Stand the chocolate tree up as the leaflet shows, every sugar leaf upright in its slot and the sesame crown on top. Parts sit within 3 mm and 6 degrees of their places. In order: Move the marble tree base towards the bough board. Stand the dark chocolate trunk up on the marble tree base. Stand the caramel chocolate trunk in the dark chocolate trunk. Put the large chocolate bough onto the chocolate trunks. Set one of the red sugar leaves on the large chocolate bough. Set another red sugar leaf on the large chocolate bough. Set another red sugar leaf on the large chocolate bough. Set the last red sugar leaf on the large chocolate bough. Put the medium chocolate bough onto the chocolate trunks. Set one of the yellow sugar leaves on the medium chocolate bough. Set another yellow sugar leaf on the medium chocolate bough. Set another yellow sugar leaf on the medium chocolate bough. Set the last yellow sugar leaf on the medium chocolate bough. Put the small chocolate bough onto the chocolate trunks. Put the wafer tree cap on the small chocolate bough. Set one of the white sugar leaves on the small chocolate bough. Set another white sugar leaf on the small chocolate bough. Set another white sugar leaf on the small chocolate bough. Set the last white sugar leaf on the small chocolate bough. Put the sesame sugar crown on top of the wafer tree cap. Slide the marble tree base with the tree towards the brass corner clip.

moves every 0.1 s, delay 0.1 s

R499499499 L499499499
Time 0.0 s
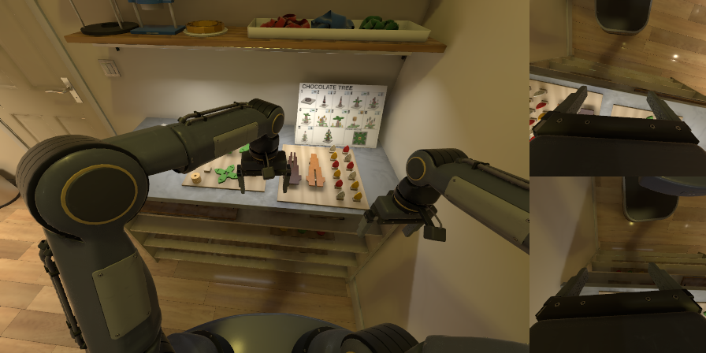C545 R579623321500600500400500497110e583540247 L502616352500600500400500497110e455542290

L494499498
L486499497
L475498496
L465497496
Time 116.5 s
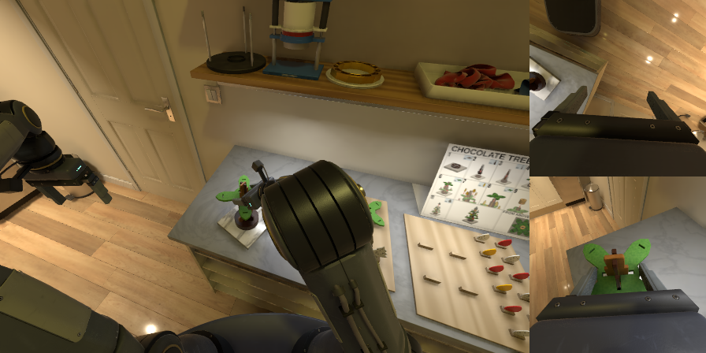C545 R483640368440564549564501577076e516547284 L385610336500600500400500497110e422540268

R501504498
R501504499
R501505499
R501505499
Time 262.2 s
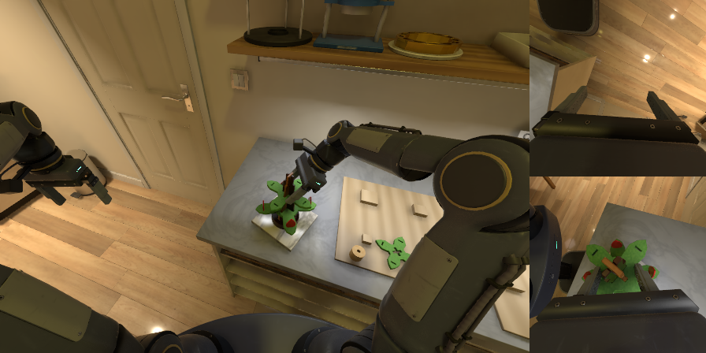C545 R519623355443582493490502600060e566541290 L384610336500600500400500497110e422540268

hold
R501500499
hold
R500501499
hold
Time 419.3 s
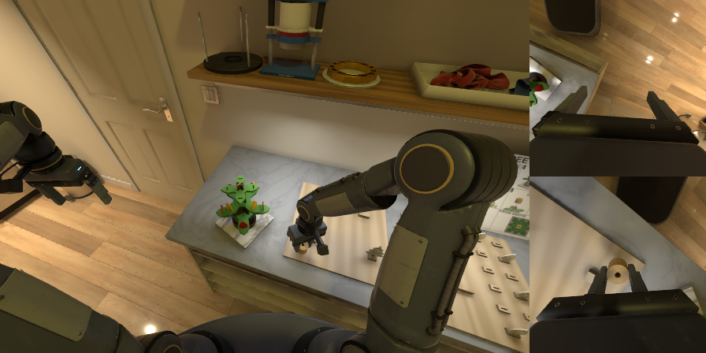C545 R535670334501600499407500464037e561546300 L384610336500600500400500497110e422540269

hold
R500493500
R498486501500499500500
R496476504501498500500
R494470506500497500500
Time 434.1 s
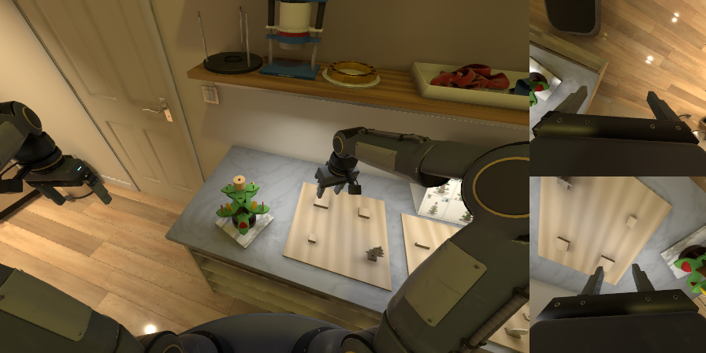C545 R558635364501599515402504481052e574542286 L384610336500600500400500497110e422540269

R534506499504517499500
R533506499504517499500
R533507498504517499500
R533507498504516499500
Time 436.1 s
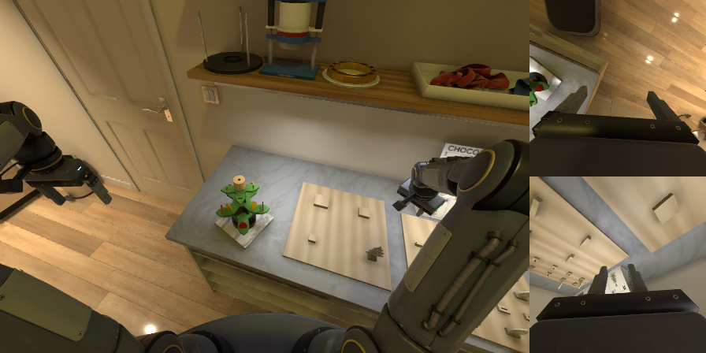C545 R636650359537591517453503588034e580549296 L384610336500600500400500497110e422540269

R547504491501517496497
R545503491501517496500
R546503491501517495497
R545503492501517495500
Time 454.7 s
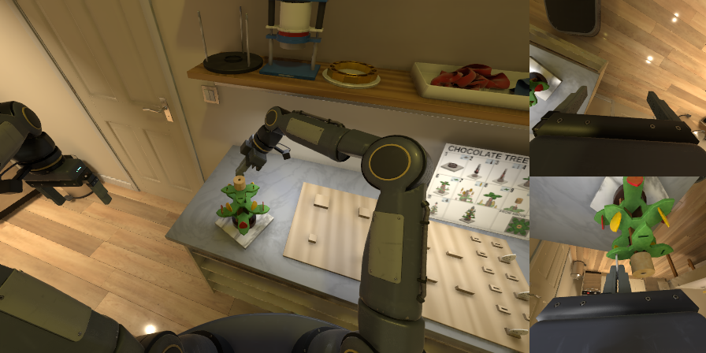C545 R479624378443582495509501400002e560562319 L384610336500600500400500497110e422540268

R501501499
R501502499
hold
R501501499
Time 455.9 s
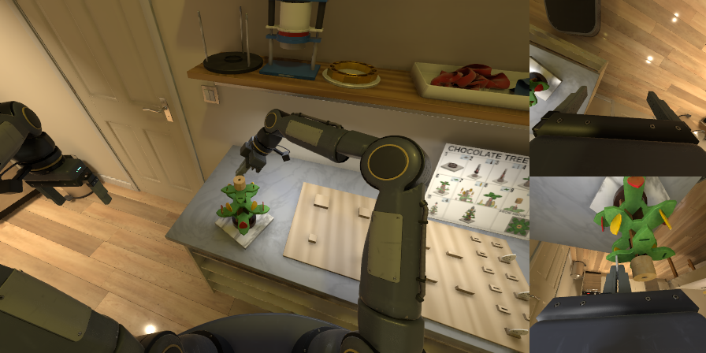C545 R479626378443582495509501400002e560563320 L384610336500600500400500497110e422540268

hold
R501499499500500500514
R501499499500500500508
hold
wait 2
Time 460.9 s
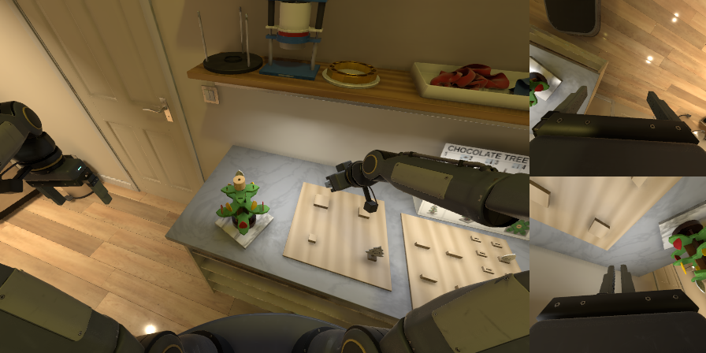C545 R557627369479582554407501463010e582540270 L384610336500600500400500497110e422540269

R534507498500517500500
R533508498500517500500
R534508498500517500500
R535508498500517500500
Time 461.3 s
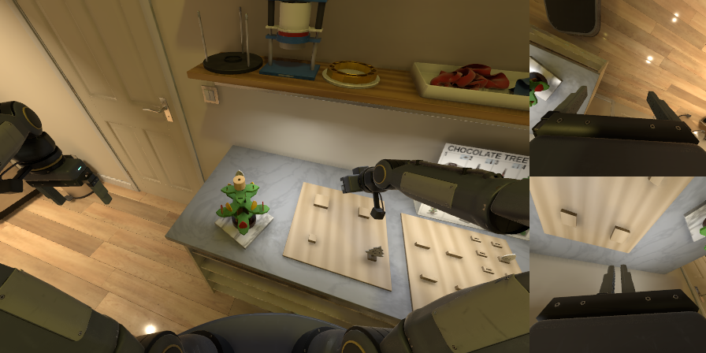C545 R573631368495582557400500490010e581539270 L384610336500600500400500497110e422540269

R535508498500517499500
R534508498500517499512
R534507498500517500500
R533507497500517500500
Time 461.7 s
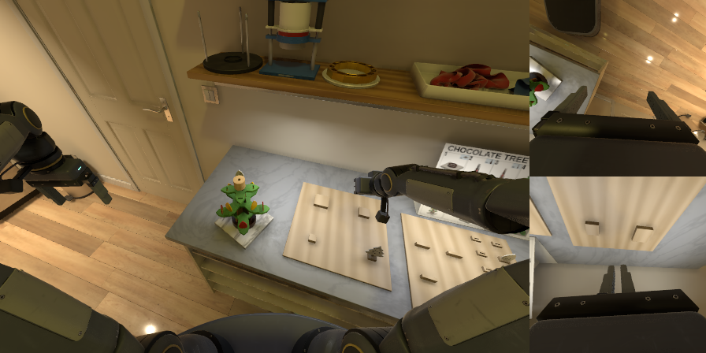C545 R588635368509582557401501515010e580539273 L384610336500600500400500497110e422540269

R533508497500517500500
R532508497500517500500
R533508497500517500500
R534507497500517500500
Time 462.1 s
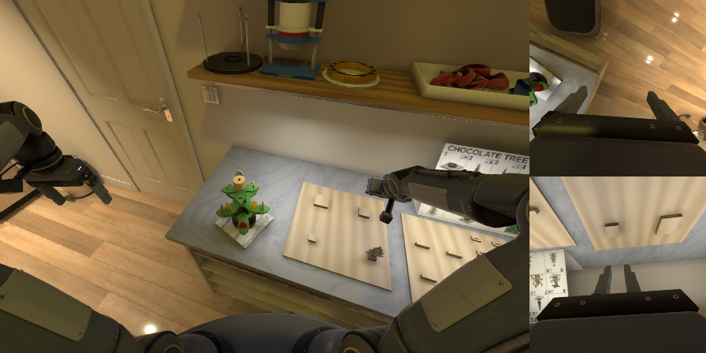C545 R602639367523582552408501539022e577540278 L384610336500600500400500497110e422540269

R535507495500518500500
R535506493500518499500
R536505490500517499500
R538504487500516500500
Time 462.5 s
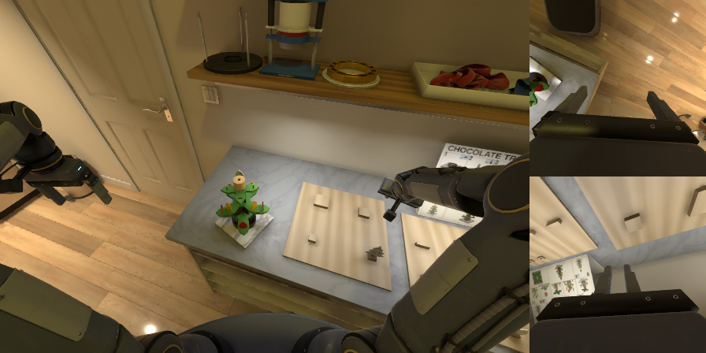C545 R615641366534582546419501559022e575541283 L384610336500600500400500497110e422540269

R540504484501516500500
R541504483501517500500
R540503484500517500500
R540502484500517500500
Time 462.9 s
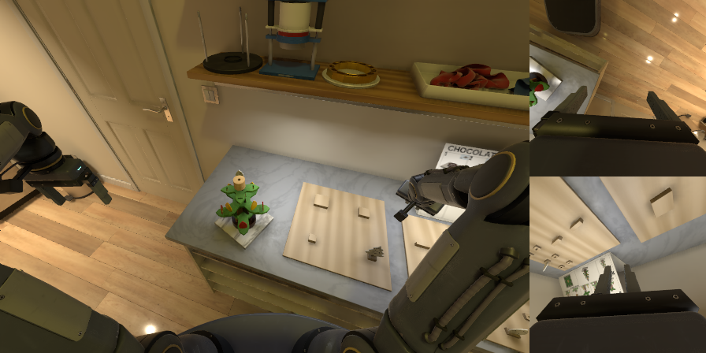C545 R633644359545582535439500579022e576544289 L384610336500600500400500497110e422540269

R539503485500517500500
R539504484500517500500
R538504485500517499500
R536503485500516499500
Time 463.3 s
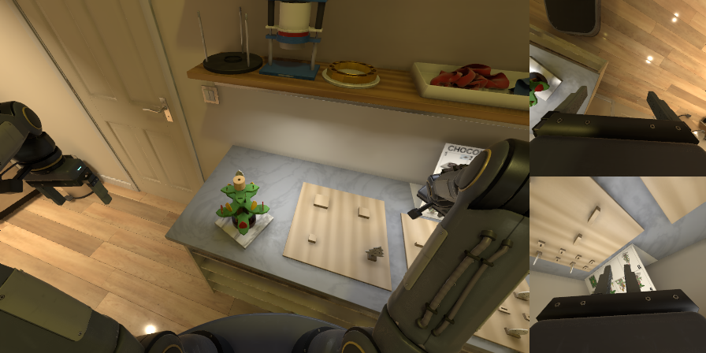C545 R648645354551582524457500590022e578547294 L384610336500600500400500497110e422540269

R522502490500510500500
hold
R501499498
R500499499
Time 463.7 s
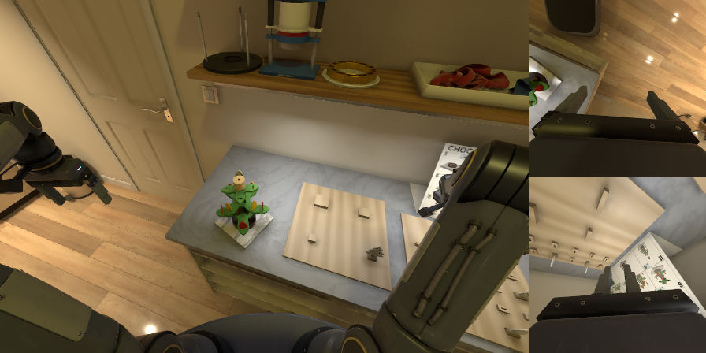C545 R658646350555582516472500596022e581550298 L384610336500600500400500497110e422540269

R502500498500501500500
R516501493500507500500
R531503487500513500500
R539504484500516500500
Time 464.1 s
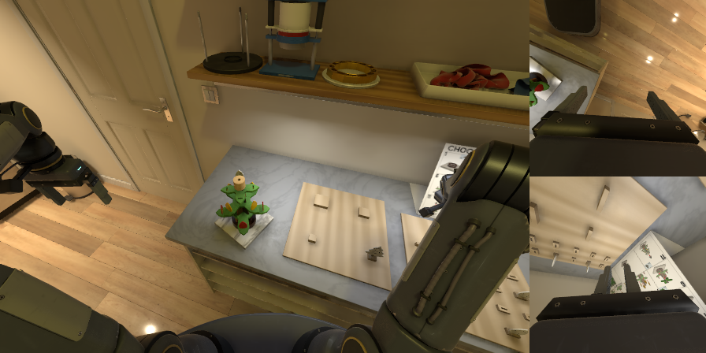C545 R663647348556582512479501598022e583553301 L384610336500600500400500497110e422540269

R539504484500517500500
R538503483500517500500
R538503482500517499500
R539503482501516499500
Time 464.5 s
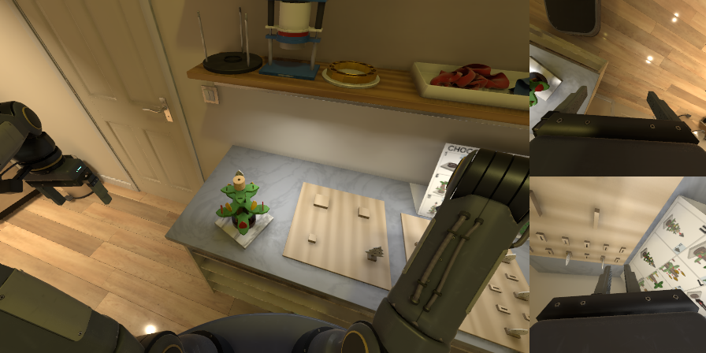C545 R679649341557582498503501600022e590561306 L384610336500600500400500497110e422540268

R540504482501514500500
R541504482500512500500
R541504482500510500500
R541505483500509499500
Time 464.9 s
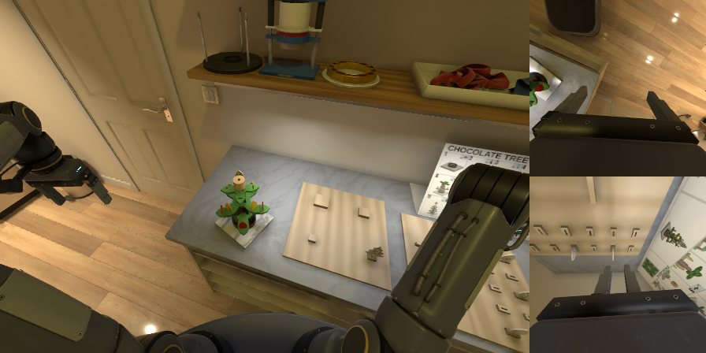C545 R696651334555582486523501597022e602573308 L384610336500600500400500497110e422540269

R538507485500508499500
R528520488500506500500
R516530492
R507528495
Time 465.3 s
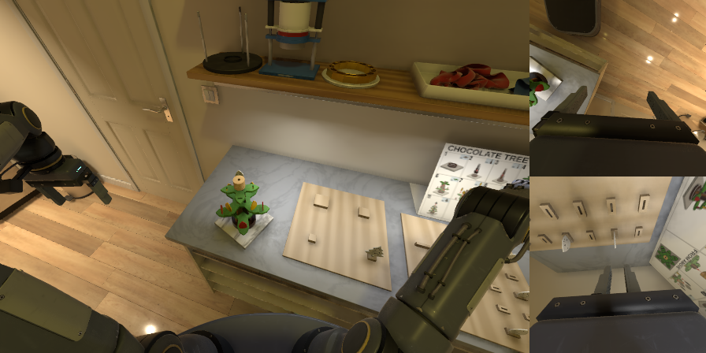C545 R710658329553582480533501594022e612587308 L384610336500600500400500497110e422540269

R503518497
R501508499
hold
hold
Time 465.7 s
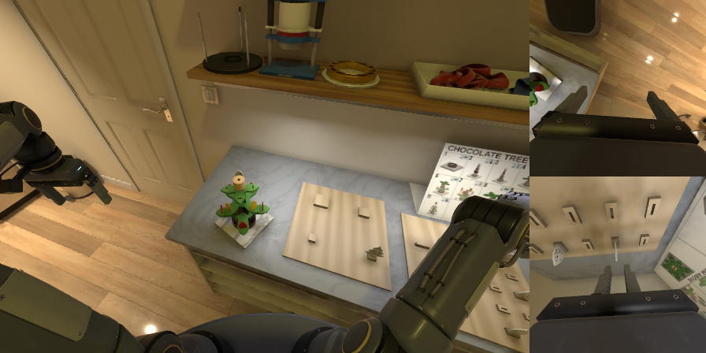C545 R712665328553582481533501594022e613591308 L384610336500600500400500497110e422540269

hold
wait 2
R498498499
hold
hold
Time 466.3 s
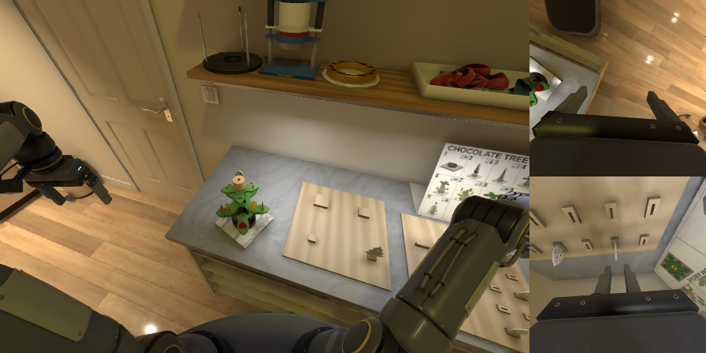C545 R712664328554582481533501594022e613590309 L384610336500600500400500497110e422540269

R499499499
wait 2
R499501498
R499503498
R499505498500501500500
R499505498
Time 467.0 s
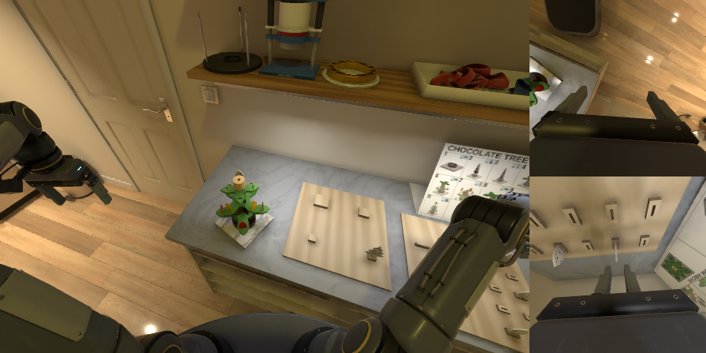C545 R711665328554582481533501594022e613591309 L384610336500600500400500497110e422540269

R499505499
R499505499
R499505498501500500500
R499505498
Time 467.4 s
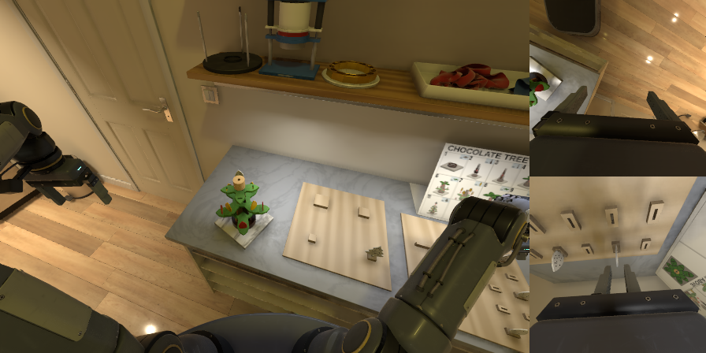C545 R711668328553582480534501594022e613592309 L384610336500600500400500497110e422540269

R500504499
R500504499
R499504499
R499505499
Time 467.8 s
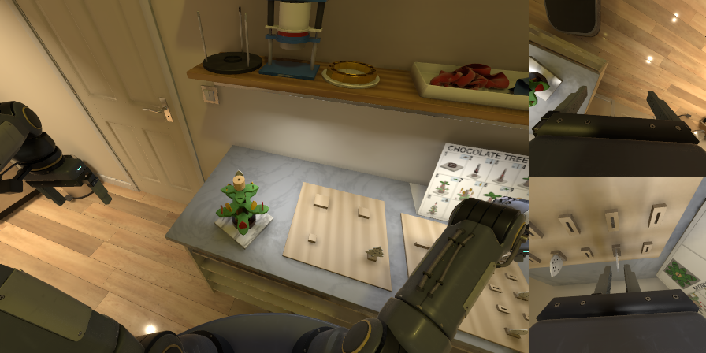C545 R711670328553582481534500594022e613593309 L384610336500600500400500497110e422540269

R499505500
R499505499
R499505499
R499504499
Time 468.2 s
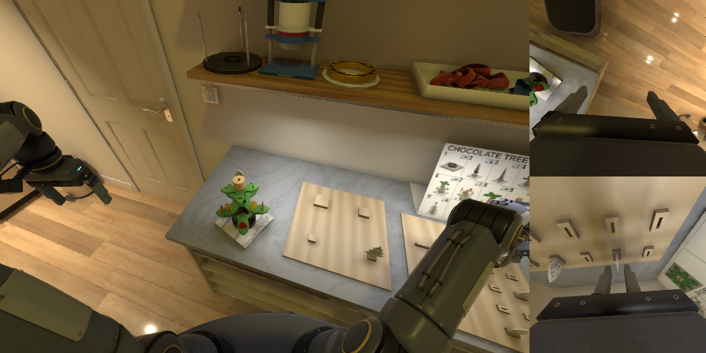C545 R711673328553582481534500594022e614595310 L384610336500600500400500497110e422540269

hold
hold
hold
R499499499500500499497
R499499500500500499508
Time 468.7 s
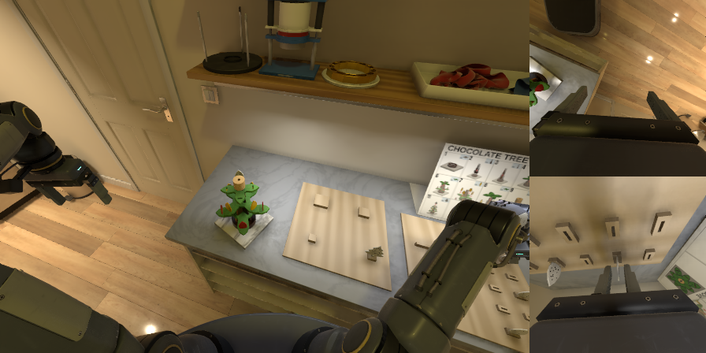C545 R711674328553582481534500594022e614595310 L384610336500600500400500497110e422540269

R500499500500500500500
R500499499500500500497
hold
hold
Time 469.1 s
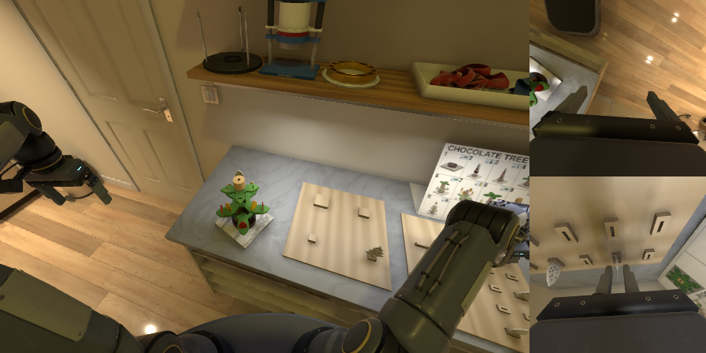C545 R711674328554582481534500594020e613595310 L384610336500600500400500497110e422540269

R499498499500500500497
hold
hold
hold
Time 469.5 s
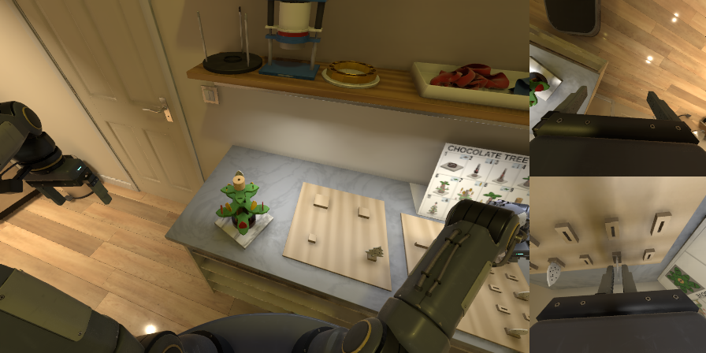C545 R711674328554582481534500594014e613595310 L384610336500600500400500497110e422540269

R500499499500500500497
R500499499500500500496
R499499499500500500497
hold
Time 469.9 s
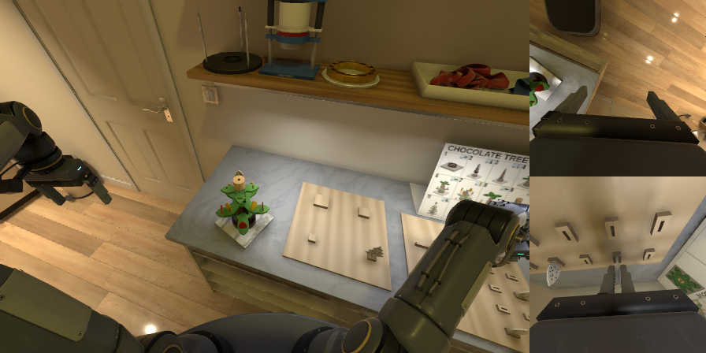C545 R711674328554582481534500594006e614595310 L384610336500600500400500497110e422540269

R499499500500500500497
hold
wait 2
R500498499
R500497499501500500508
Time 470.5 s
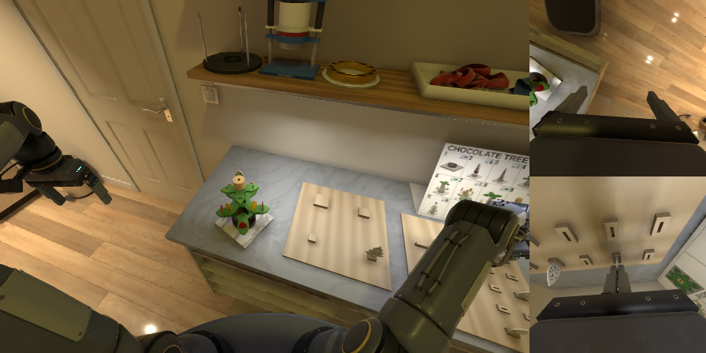C545 R711674328554582480534500594002e614595310 L384610336500600500400500497110e422540269

R499496499
R499494499
R499493499
R499493498
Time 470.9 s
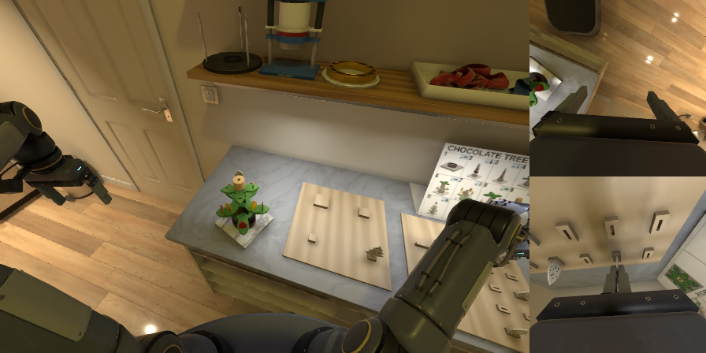C545 R711673328554582481534500594002e613594310 L384610336500600500400500497110e422540269

R499493499
R500492499
R500492499
R500493499
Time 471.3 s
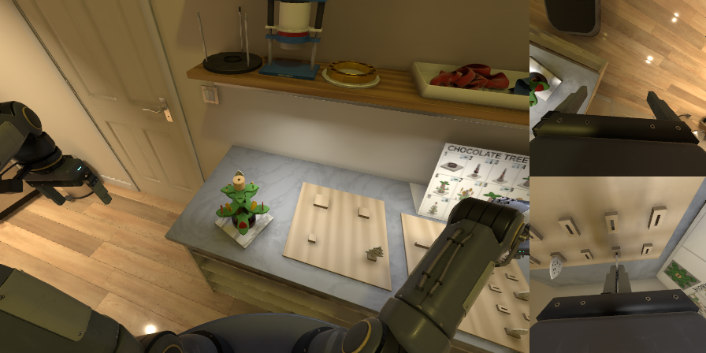C545 R711670328554582481534500594002e613592309 L384610336500600500400500497110e422540269

R499494499
R499495499
hold
R500498499
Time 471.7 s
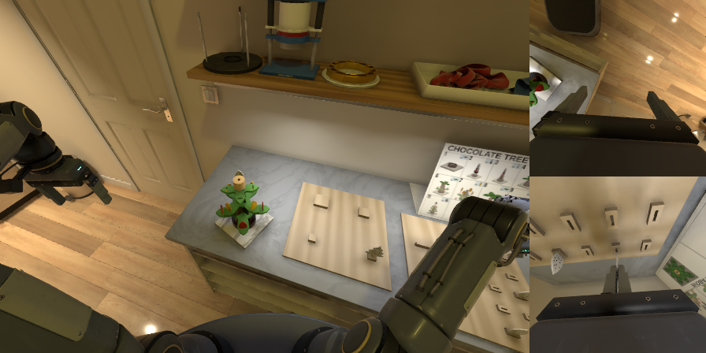C545 R711668328554582481534500594002e613591309 L384610336500600500400500497110e422540269

hold
hold
hold
R493493501500499500500
R486486504500497500500
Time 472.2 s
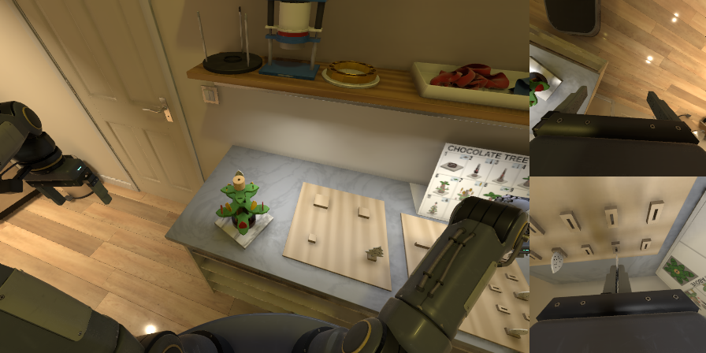C545 R711668328554582481534500594002e612590309 L384610336500600500400500497110e422540269

R477476507500495500500
R471470509500493500500
R466471511500491500500e476460495
R463477512500489500500
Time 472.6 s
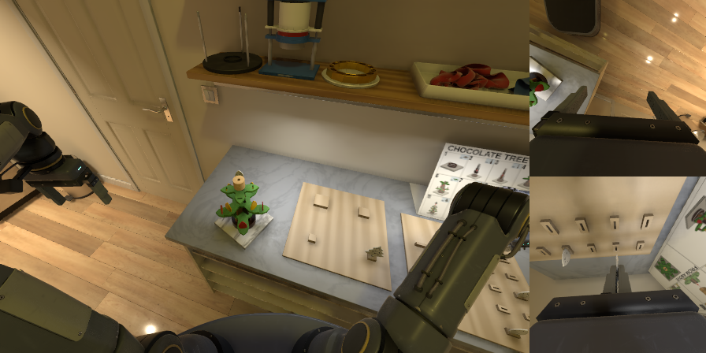C545 R701658331555582486525499597002e603575308 L384610336500600500400500497110e422540268

R462486514499487501500
R461491516499484501500
R459494518500483500500
R459494516500483500500
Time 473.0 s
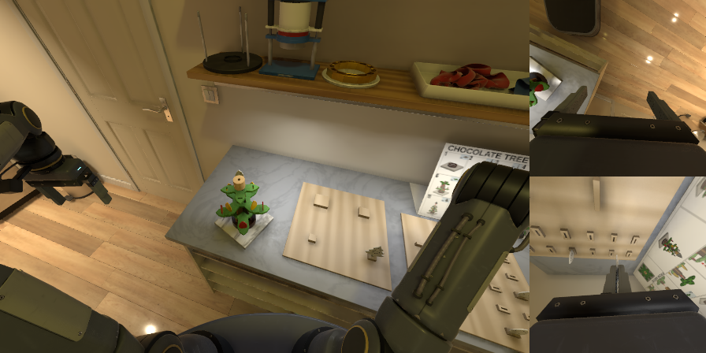C545 R685652338557582497504500600002e593562305 L384610336500600500400500497110e422540268

R459494515500483501500
R460495515500483501500
R459496517500483500500
R459496517500483500500
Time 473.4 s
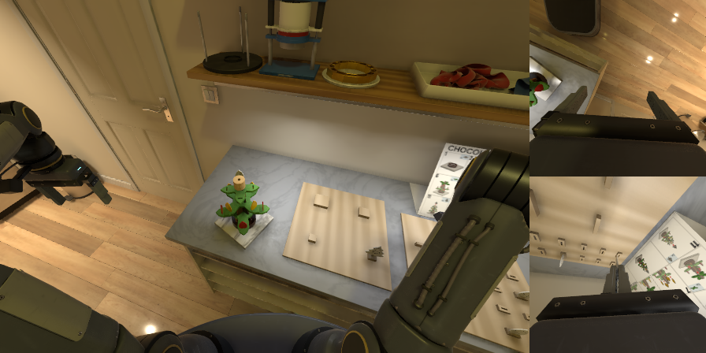C545 R670650344556582510482500598002e587555301 L384610336500600500400500497110e422540269

R459495516500483501500
R460494516500483501500
R461494516500483500500
R461494515500483500500
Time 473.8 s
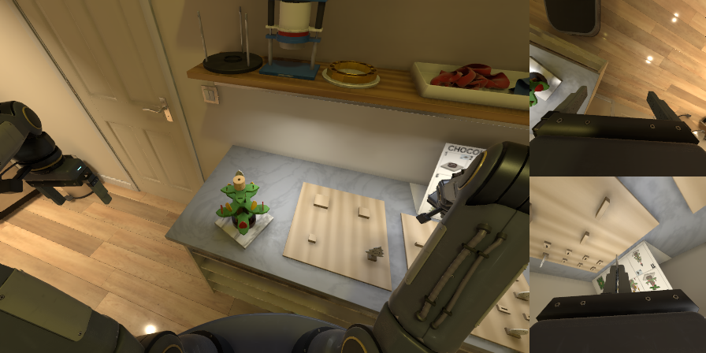C545 R650648353551583525455500589002e580547294 L384610336500600500400500497110e422540269

R461493515500483500500
R460493514500483501500
R458493515500482501500
R459493515501483501500
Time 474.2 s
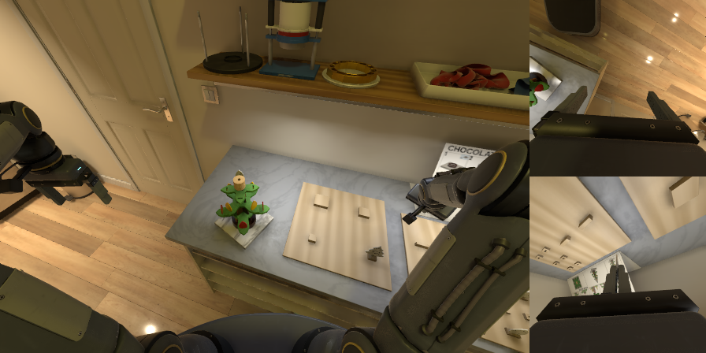C545 R633646359542583537434500575002e578543288 L384610336500600500400500497110e422540269

R459492515501483500500
R460493514500483500500
R461492511500483500500
R464491507500483501500
